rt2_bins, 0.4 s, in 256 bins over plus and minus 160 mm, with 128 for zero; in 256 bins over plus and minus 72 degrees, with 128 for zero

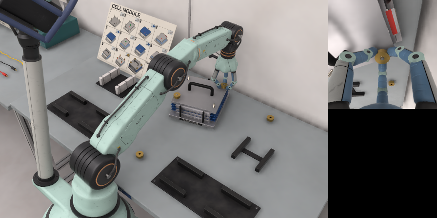R 640 -40 93, 0 0 -100, 81 -58 0, 24, tips 0 -19 147, 17 10 146, -17 10 147. Base. Camera -400 -621 991, 56 50 -66, 65 -76 -2

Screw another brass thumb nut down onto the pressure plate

0 128 128 128 128 128 42 238 128 128 128 128 129 128 126 124 127 128 128 128
